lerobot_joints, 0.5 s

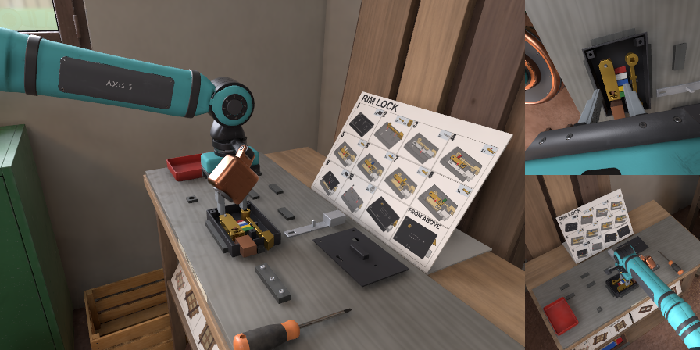R joints 3 4 101 0 75 85, 690 -30 88, 0 -1 -100, 100 4 0, 39. Camera 464 -708 478, 37 84 -41, 92 -40 0
{"j1.pos": 2.6, "j2.pos": 3.8, "j3.pos": 100.9, "j4.pos": -0.3, "j5.pos": 74.9, "j6.pos": 85.4, "grip.pos": 35}

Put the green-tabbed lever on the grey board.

{"j1.pos": 2.1, "j2.pos": 3.5, "j3.pos": 101.4, "j4.pos": -0.1, "j5.pos": 75.1, "j6.pos": 85.9, "grip.pos": 36}
